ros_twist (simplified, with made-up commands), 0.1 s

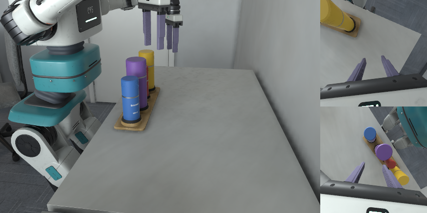R 369 23 273, 0 0 -100, -71 70 0, 68. L 390 401 168, 0 0 -100, -50 86 0, 59. Base. Camera 552 -970 501, -15 89 -43, 99 16 0

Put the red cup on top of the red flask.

finished: true
